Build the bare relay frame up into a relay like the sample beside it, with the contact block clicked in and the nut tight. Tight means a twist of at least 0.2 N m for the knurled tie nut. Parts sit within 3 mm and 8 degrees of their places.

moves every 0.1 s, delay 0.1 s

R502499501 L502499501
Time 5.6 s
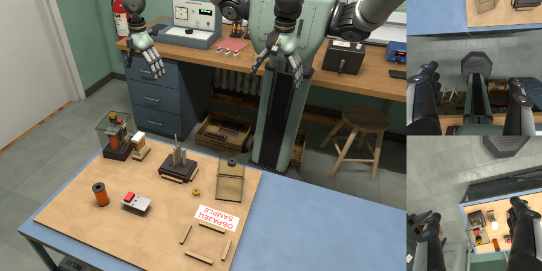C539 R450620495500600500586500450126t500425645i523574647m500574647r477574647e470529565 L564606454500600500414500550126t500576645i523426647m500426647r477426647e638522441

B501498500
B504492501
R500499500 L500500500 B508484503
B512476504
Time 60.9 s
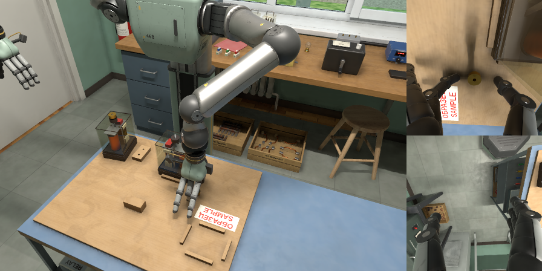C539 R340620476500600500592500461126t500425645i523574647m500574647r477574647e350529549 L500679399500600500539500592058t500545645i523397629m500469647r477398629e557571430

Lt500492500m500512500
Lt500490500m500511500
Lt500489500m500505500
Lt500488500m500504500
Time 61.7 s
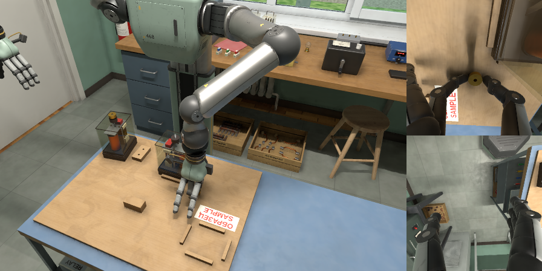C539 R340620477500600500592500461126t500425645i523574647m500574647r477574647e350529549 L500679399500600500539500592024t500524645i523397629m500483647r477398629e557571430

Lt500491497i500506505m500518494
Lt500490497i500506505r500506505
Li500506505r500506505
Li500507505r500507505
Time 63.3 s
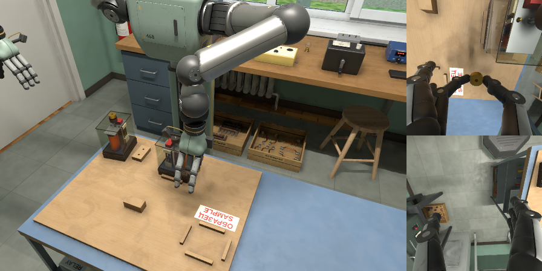C539 R340619476500600500592500461126t500425645i523574647m500574647r477574647e350529549 L499648400500600499539501592021t500524645i523422645m500486647r477419644e561555435

L481457530500505500500t500494498m500511495r500503501e490469508
L476463536500506500500m500510496e486467509
L474472538501505499500t500495498e483473506
L477484535501505500500t500493498e484484502
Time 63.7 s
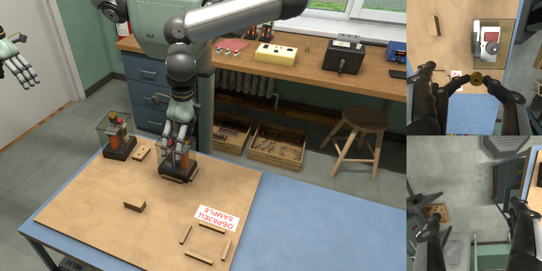C539 R340619477500600500592500461126t500425645i523574647m500574647r477574647e350529549 L489632415500600499546501589021t500525645i523422645m500486647r477422645e557541439

L481495530501504500500t500492498m500511496e487493499
L489504519501503500500m500512495
L496510510t500491498
L499509504
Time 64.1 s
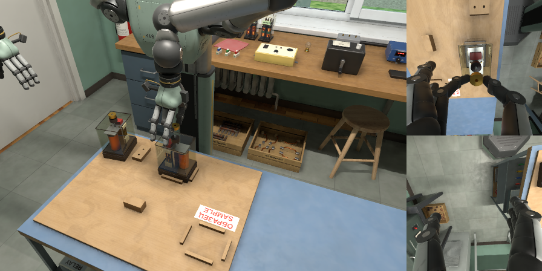C539 R339620477500600500592500461126t500425645i523574647m500574647r477574647e350529549 L483633424501600500550500586021t500525645i523422645m500486646r477422645e553540439

L500506502
Lt500493498
hold
Lt500494498m500511496
Lm500510496
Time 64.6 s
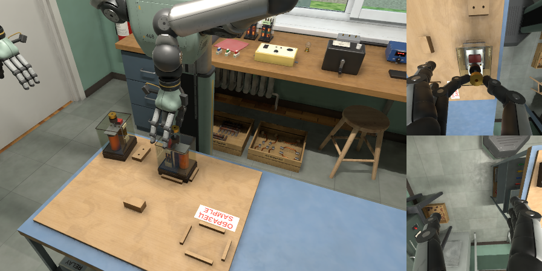C539 R339620477500600500592500461126t500425645i523574647m500574647r477574647e350529549 L483634424500600500550500586021t500525645i523422645m500486646r477422645e553541438

hold
Lt500493498
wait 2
L501504500
L500508500
L500508500
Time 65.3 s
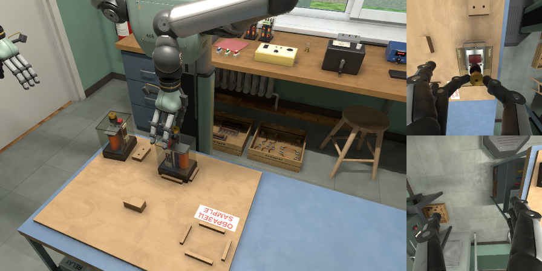C539 R339620477500600500592500461126t500425645i523574647m500574647r477574647e350529549 L483636424500600500550500586021t500525645i523422645m500486646r477422645e552542438

L501506500
L501504501
L501504501
hold
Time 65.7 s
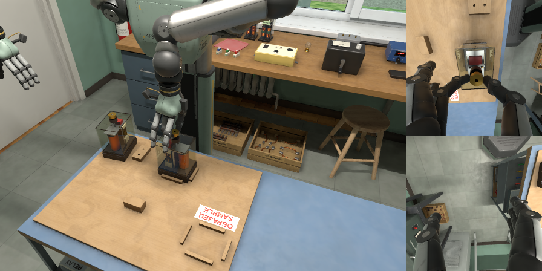C539 R339620477500600500592500461126t500425645i523574647m500574647r477574647e350529549 L483639424500600500550500586021t500525645i523422645m500486646r477422645e552543437

hold
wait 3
L501501502t500487496i500498499m500518492r500499499
L501502502t500482494m500525488
L501502501i500499500m500525487r500499500
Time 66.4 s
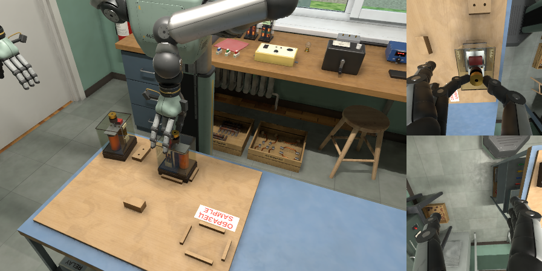C539 R339620477500600500592500461126t500425645i523574647m500574647r477574647e350529549 L483639424500600500550500586020t500524645i523422645m500486646r477422644e552544437

L500502501500504500500t500482494m500526487r500500501
L500502501500524500500i500501501r500501501e496497500
L499501501500545500500
L499501502500555500500e495493502
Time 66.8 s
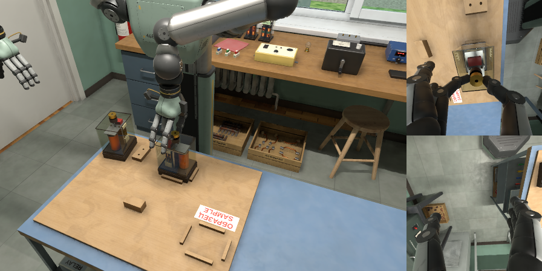C539 R340619477500600500592500461126t500425645i523574647m500574647r477574647e350529549 L483640424500600500570500572020t500524645i523421645m500487646r477421645e551543437

L499501502500557500500
L500500503500557500500e496493503
L500500503500558500500
L500500503500557500500e497492503
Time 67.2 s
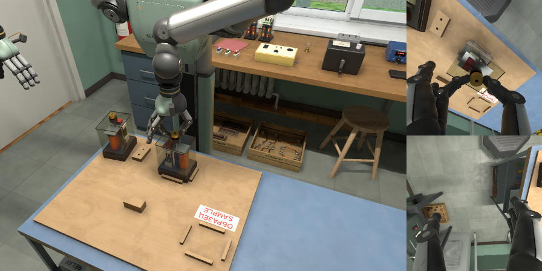C539 R340620477500600500592500461126t500425645i523574647m500574647r477574647e350529549 L483640425500600500600500495020t500524645i523422645m500487646r477422645e550540438

L501500503500557500500e499499500
L501501503500557500500
L501501502500557500500
L502500502500557500500
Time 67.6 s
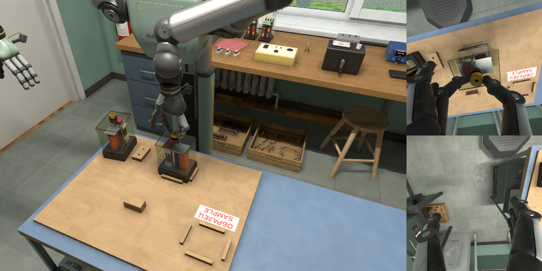C539 R340619477500600500592500461126t500425645i523574647m500574647r477574647e350529549 L483640426500600500562500421020t500524645i523422645m500487646r477422645e550539439

L502500502500558500500e502502499
L502500501500558500500
L502500501500558500500
L502500500500557500500
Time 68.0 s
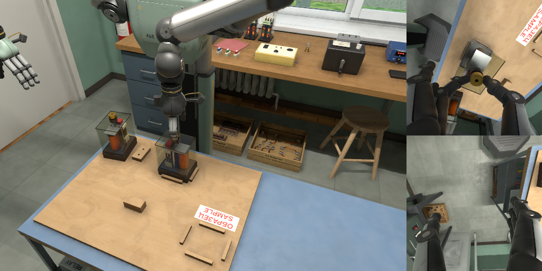C539 R340619476500600500592500461126t500425645i523574647m500574647r477574647e350529549 L484640426500600500481500402020t500524645i523422645m500487646r477422645e551538439

L502499500500558500500e501504498
L501499499500557500500
L501500499500556500500
L500499499500557500500
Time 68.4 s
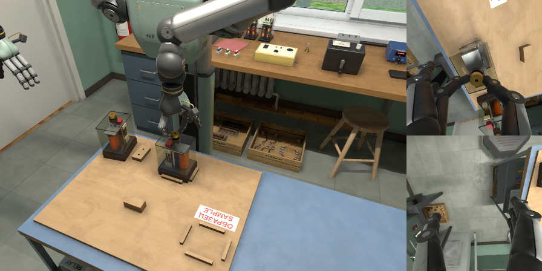C539 R340619476500600500592500461126t500425645i523574647m500574647r477574647e350529549 L485640425500600500413500451020t500524645i523422645m500486646r477422645e552539439

L500499499500556500500e499503498
L500499499500557500500
L500499499500557500500
L499499499500557500500
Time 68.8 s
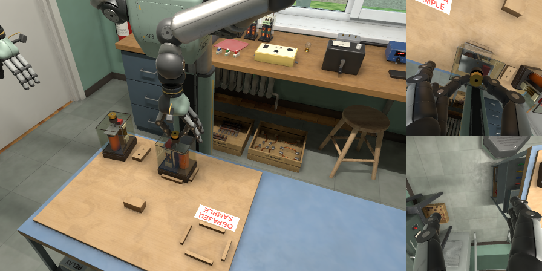C539 R340620476500600500592500461126t500425645i523574647m500574647r477574647e350529549 L485640424500600500406500534020t500523645i523422645m500486646r477422645e551539439

L499499500500556501500
L499499500500556501500e500506497
L499499500500552500500
L499499500500533500500
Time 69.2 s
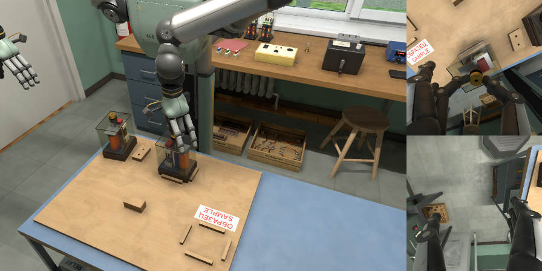C539 R340620477500600500592500461126t500425645i523574647m500574647r477574647e350529549 L484640424500600500463500593020t500523645i523422645m500486646r477422645e551539439

hold
hold
hold
L500499502500501500500t500491497m500514494
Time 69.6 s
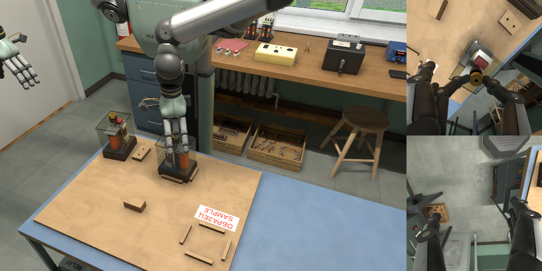C539 R340619477500600500592500461126t500425645i523574647m500574647r477574647e350529549 L484640424500600500482500598020t500524645i523422645m500486646r477422645e551539439

L500499504t500499500m500501500
L500500504t500501500m500499500
L500500503500495500500
L501500503500474501500t500502500m500501499
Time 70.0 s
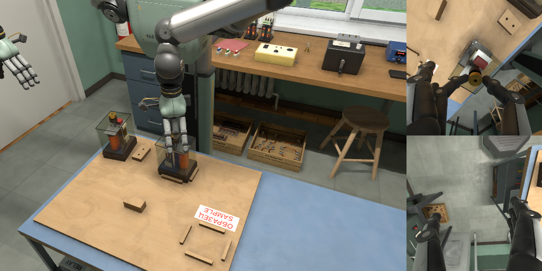C539 R340620476500600500592500461126t500425645i523574647m500574647r477574647e350529549 L483640424500600500480500598024t500524645i523422645m500482647r477422645e551539439

L501500502500453501500t500502500
L502500502500442500500t500505500i500498499m500498499r500498499e501507496
L502499502501441500500i500487493m500494499r500487493
L502499503500440500500t500503500i500486492m500493499r500486492
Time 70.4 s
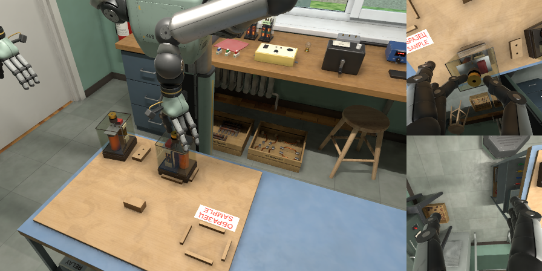C539 R339620476500600500592500461126t500425645i523574647m500574647r477574647e350529549 L483640425500600500416500554032t500528645i523418643m500479647r477418643e552542438

L502499502500441500500t500501500i500487492r500484490e500506497
L501500501500442500500t500499500i500488492m500498500r500487491
L501500501500441500500t500498500i500490492r500491493
L500500501500441500500i500493494r500495496e499506497
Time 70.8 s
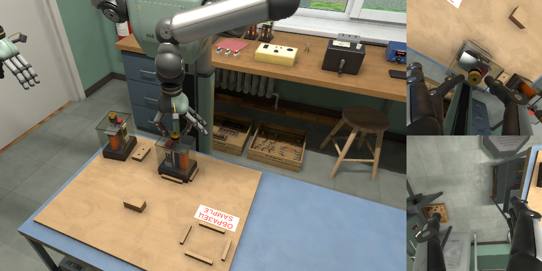C539 R339620477500600500592500461126t500425645i523574647m500574647r477574647e350529549 L484640425500600500405500469037t500528645i523401633m500474646r477401632e553545436

L500499501500441500500m500501500e498500499
L500499501500442500500r500498498e496495501
L500499501500442500500i500496496e497496501
L501499500500441500500
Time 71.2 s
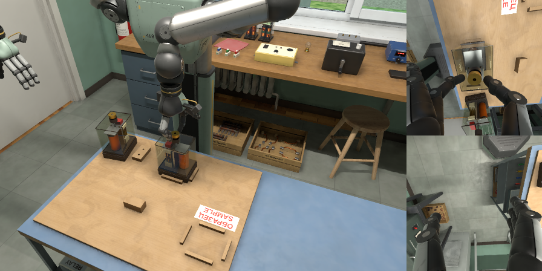C539 R339620477500600500592500461126t500425645i523574647m500574647r477574647e350529549 L483640425500600500465500406035t500527645i523400631m500475646r477398630e553544437

L501499500500441500500
L501500500500440500500e498498500
L500500500500441501500e497493502
L500499501500441500500
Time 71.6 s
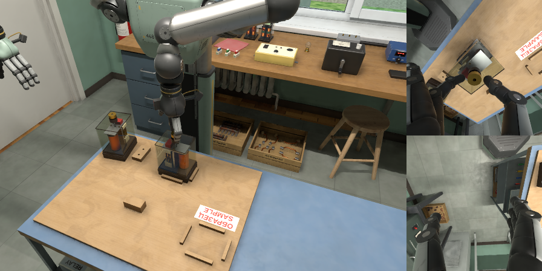C539 R340619476500600500592500461126t500425645i523574647m500574647r477574647e350529549 L483640425500600500552500414035t500527645i523400632m500475646r477397629e553544437

L501499501500442500500
L501499501500441500500e499502499
L501500501500441500500e497493502
L501500501500441500500
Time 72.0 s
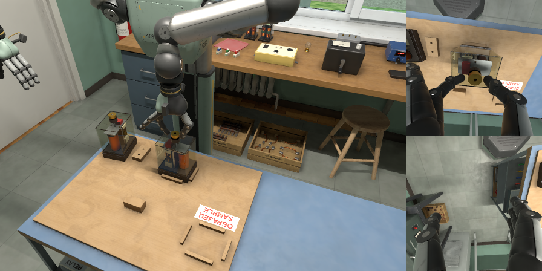C539 R340620476500600500592500461126t500425645i523574647m500574647r477574647e350529549 L483640425500600500599500486035t500527645i523400632m500475646r477397629e552544436

L501499501500442500500e500504498
L501499500500441501500
L501499500499441500500e498497501
L501500501500442500500e496494502
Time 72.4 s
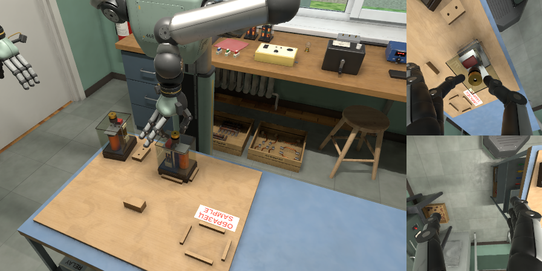C539 R340620476500600500592500461126t500425645i523574647m500574647r477574647e350529549 L483640424500600500573500568035t500527645i523400632m500475646r477397629e553545436

L501499501500445500500
L501499501500465500500
L501500501500488500500
L501500501
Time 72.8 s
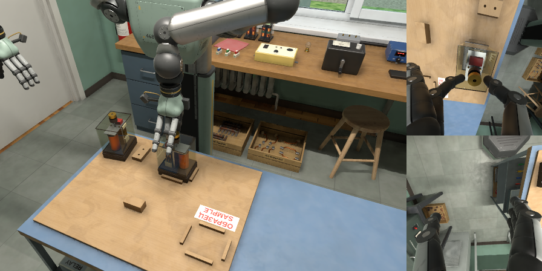C539 R339620477500600500592500461126t500425645i523574647m500574647r477574647e350529549 L483640425501600500528500596035t500527645i523400632m500475646r477397629e553546436

hold
Lt500498500i500497497m500501500
Lt500495500m500504500
L501499501500499501500t500492500m500508500
Lt500493500i500497497m500510500
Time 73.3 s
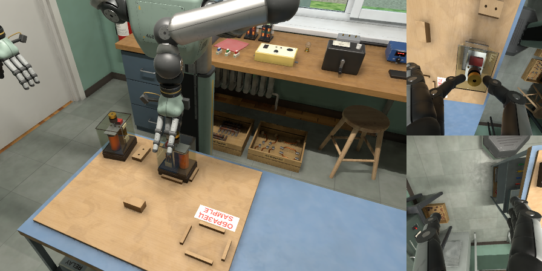C539 R339620477500600500592500461126t500425645i523574647m500574647r477574647e350529549 L483640425500600500528500596027t500523645i523401632m500479646r477397629e553546436

L501499501500500500500t500495499i500497498m500506499r500501501
Lt500490496i500500499m500513494r500505505
L500500500500505500500t500484493i500503503m500523489r500506505
L501500500500526500500t500483493i500506505m500524489r500506505e497495501
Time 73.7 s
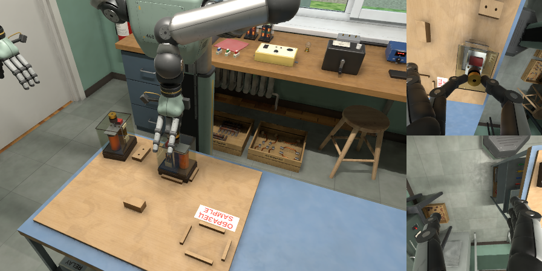C539 R339620477500600500592500461126t500425645i523574647m500574647r477574647e350529549 L483640425500600500530500595020t500520644i523401632m500482645r477401633e553546436

L501499501499548500500t500482493i500506505m500524489r500507505
L501499501499558500500i500506505r500505503e496492502
L500499500500559500500i500507505r500503502
L500499500500559500500e496493502
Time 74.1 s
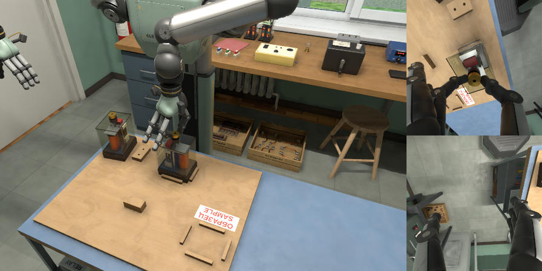C539 R339619477500600500592500461126t500425645i523574647m500574647r477574647e350529549 L483640425500600500589500546020t500520644i523408638m500483645r477413641e552543437

L500499500500560500500
L500499500500559500500e497493503
L500499500500558500500
L500499501500560500500e496492503
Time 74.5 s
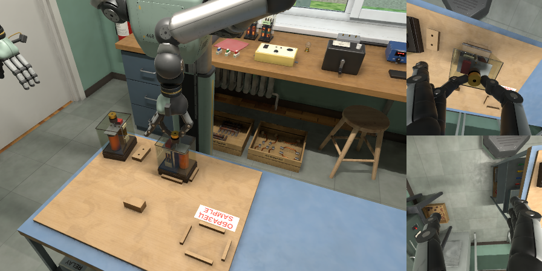C539 R340620477500600500592500461126t500425645i523574647m500574647r477574647e350529549 L484640425500600500591500459020t500520644i523412640m500483645r477414642e551540438

L500499501500559500500
L500499501500558501500e500504498
L500499501500558501500
L500499501500559500500
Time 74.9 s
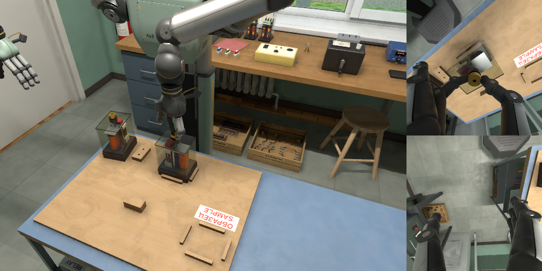C539 R340619476500600500592500461126t500425645i523574647m500574647r477574647e350529549 L484640425500600500526500403020t500520644i523412640m500482645r477414642e552539439

L500499501499560500500
L500499501500559500500e499502499
L500499501500560500500
L500499501500559500500
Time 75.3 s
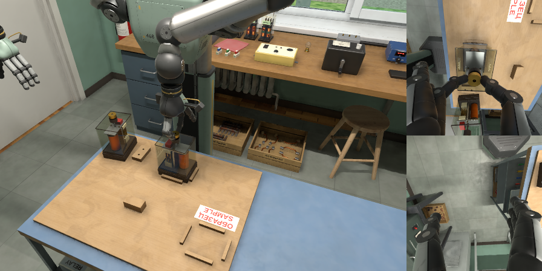C539 R340620477500600500592500461126t500425645i523574647m500574647r477574647e350529549 L484640425500600500440500420020t500520644i523412640m500482645r477414642e551539439

L500499501500559500500e499502498
L500499501500558500500
L500499501500560500500
L500499501500559500500
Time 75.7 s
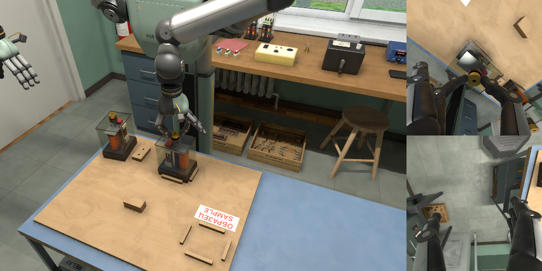C539 R340619476500600500592500461126t500425645i523574647m500574647r477574647e350529549 L484640424500600500400500496020t500520644i523412640m500482645r477413642e551539439

L500499502500559500500e500503498
L500499501500558500500
L501499501500558500500
L501499501500559500500
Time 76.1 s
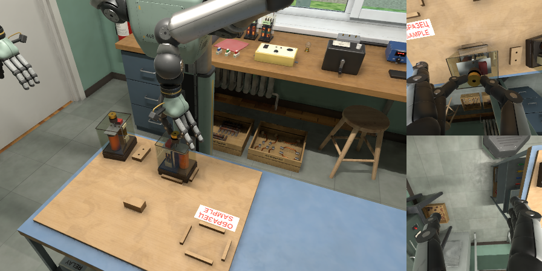C539 R339620476500600500592500461126t500425645i523574647m500574647r477574647e350529549 L483640425500600500435500576020t500519644i523412640m500482646r477413642e551539439

L501499501500555500500
L501499501500534500500
hold
hold
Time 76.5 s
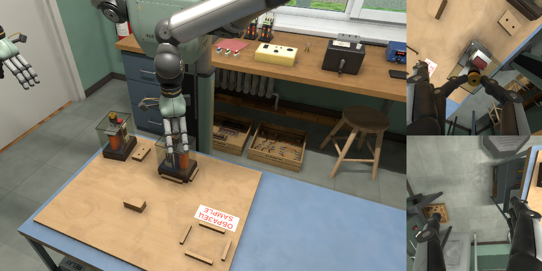C539 R339620477500600500592500461126t500425645i523574647m500574647r477574647e350529549 L483640425500600500482500598020t500519644i523412640m500482646r477413642e550537439

hold
L501499500500501500500t500491497m500513496r500499499
L501499500500502500500t500500499m500501500r500499500
Lt500501500m500499500r500499500
L501499501500495501500
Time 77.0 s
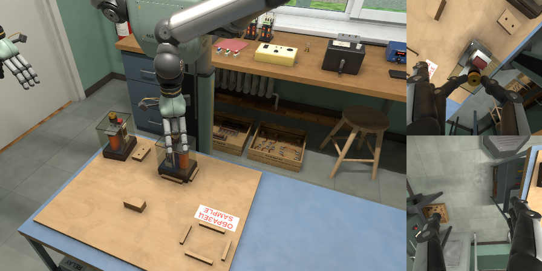C539 R339620477500600500592500461126t500425645i523574647m500574647r477574647e350529549 L483640425501600500483500599022t500521645i523412640m500481646r477414642e550537439

L501499501500474501500t500500499m500499500e500502499
L501500501500452500500t500501500i500499499r500499499
L501500501500443500500t500504500m500496500
L502500501500442500500t500504500e502507497
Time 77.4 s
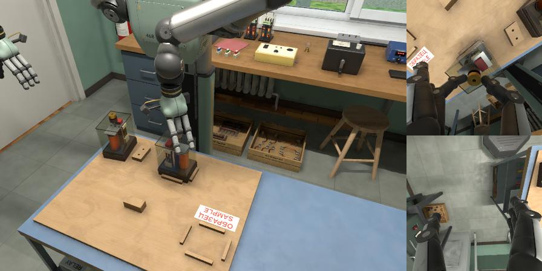C539 R339619477500600500592500461126t500425645i523574647m500574647r477574647e350529549 L483640425500600500439500579026t500522644i523412640m500479646r477415643e551540438

L501499501500441500500t500503500i500498499r500494497
L501499502500442500500i500492495r500488492
L501499501500442500500t500501500i500491493m500499500r500491494e501508496
L501500501500441500500i500495496r500489492
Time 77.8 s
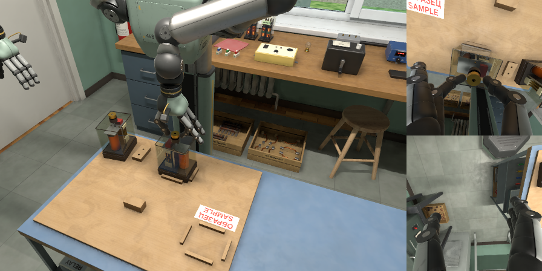C539 R339620477500600500592500461126t500425645i523574647m500574647r477574647e350529549 L483640425500600500400500502032t500526645i523406637m500476646r477409639e552543437

L501500501500442500500i500496497r500491493e500505497
L501499501500441500500i500496497r500493494
L501499501500440500500i500496497
L501500501500441500500i500496496r500497497e500506498
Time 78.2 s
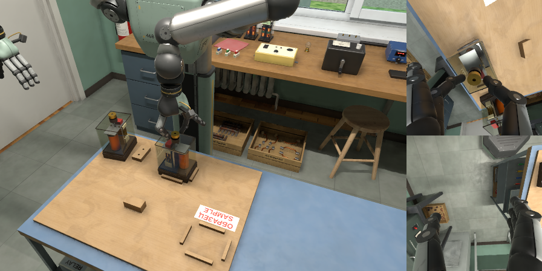C539 R339620477500600500592500461126t500425645i523574647m500574647r477574647e350529549 L484640425500600500435500424033t500526645i523402634m500476646r477400631e553546436

L501500501500441500500i500496496e498499500
L500500501500441500500e497495501
L500499501500442500500
L500499501500442500500i500493494e499503498
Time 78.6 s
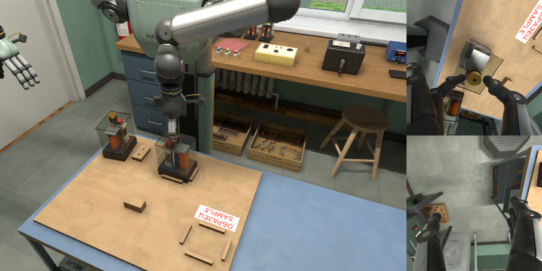C539 R339619477500600500592500461126t500425645i523574647m500574647r477574647e350529549 L484640425500600500519500402033t500526645i523402633m500476646r477398629e553545436

L501499501500441500500
L501499501500441500500i500496496e497496501
L501499501500441500500i500499499e497495502
L501499501500441500500
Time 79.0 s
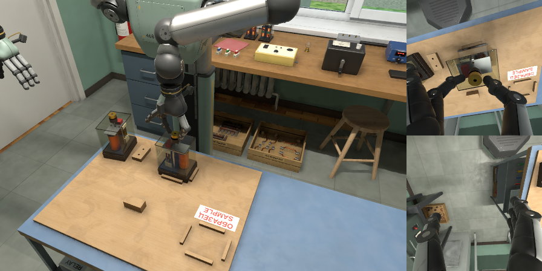C539 R340620476500600500592500461126t500425645i523574647m500574647r477574647e350529549 L483640425500600500588500453033t500526645i523398630m500476646r477397629e553545437

L501499501500442500500i500497498e500506497
L501500500500440500500i500498498e497496500
L501500500500441500500e497494501
L501499500500443500500
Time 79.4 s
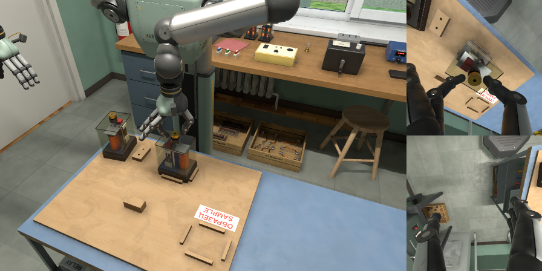C539 R340619476500600500592500461126t500425645i523574647m500574647r477574647e350529549 L483640425500600500592500539033t500526645i523398629m500476646r477397629e552544436

L501499500499442500500e501506498
L502500501499446500500
L501500501500466500500
hold
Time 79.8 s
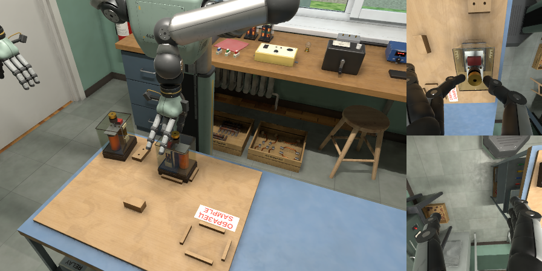C539 R339620477500600500592500461126t500425645i523574647m500574647r477574647e350529549 L483640425501600500535500594033t500526645i523397629m500476646r477397629e553547436

L501499501
hold
L501499501500500501500t500499500m500501500
L501500501500499501500t500496500m500504500
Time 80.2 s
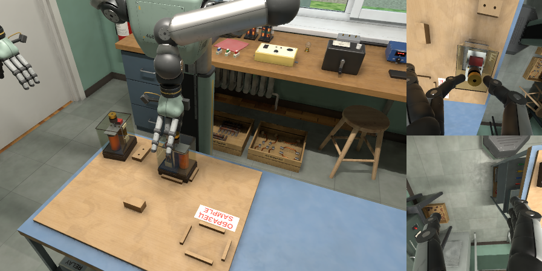C539 R339620477500600500592500461126t500425645i523574647m500574647r477574647e350529549 L483640425500600500531500595033t500526645i523397629m500476646r477397629e553547436

L501500501500499500500t500492500m500508500
Lt500495500m500504500
Lt500495499i500502502m500507498r500502502
Lt500490496i500506505m500516494r500505505
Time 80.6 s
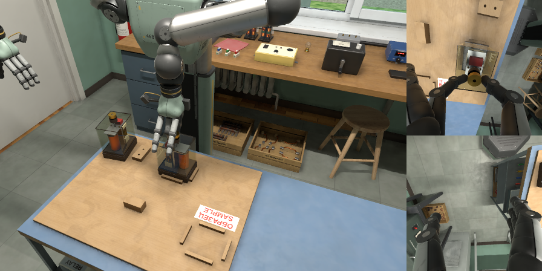C539 R339620477500600500592500461126t500425645i523574647m500574647r477574647e350529549 L483640425500600500530500595023t500522645i523397629m500481646r477398629e553547436

L501499501500505500500t500484493m500525489r500506505
L500499501500526500500t500484493i500506505r500506505e497494501
L500499501500547500500t500483494i500506505m500525489r500506505
L500499501500556500500i500506505m500524489r500506505
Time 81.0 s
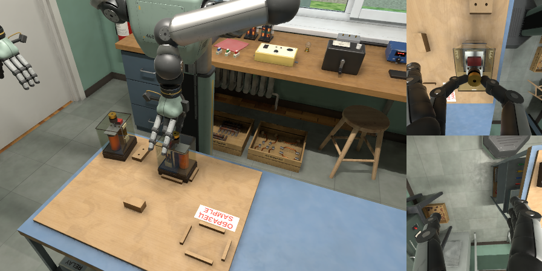C539 R340619476500600500592500461126t500425645i523574647m500574647r477574647e350529549 L483640425500600500563500578020t500520644i523404635m500483646r477404635e553546436

L500499501500558500500i500507505r500507505e497493502
L500499501500559500500r500505503
L500498501500560500500e498492503
L501499501500559500500t500482493i500502501r500503502
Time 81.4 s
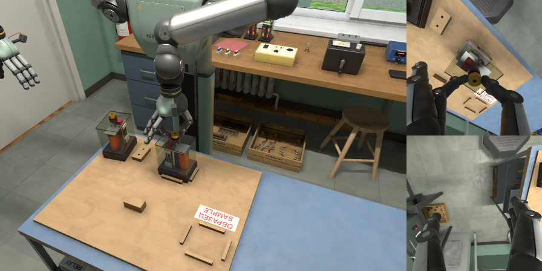C539 R340620476500600500592500461126t500425645i523574647m500574647r477574647e350529549 L483640425500600500600500500020t500521644i523411640m500483646r477411640e552543437

L500499501500559500500i500502501r500505503e497493502
L500499501500559500500i500503502
L500499501500558500500i500504502r500503501e497493502
L500499501500560501500i500503501r500502501
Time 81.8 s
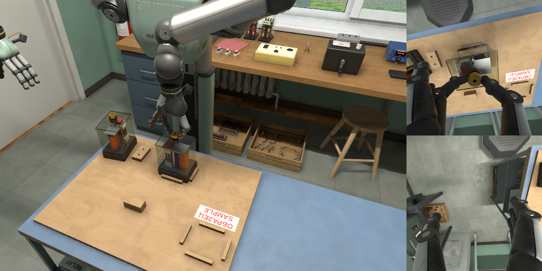C539 R340619476500600500592500461126t500425645i523574647m500574647r477574647e350529549 L484640425500600500563500422020t500520644i523414642m500483646r477416643e551540438

L500499501500560500500r500503501
L500499501500559500500i500503501r500504502e499502499
L500499501500560500500i500505502
L500499501500558500500i500505502r500503501
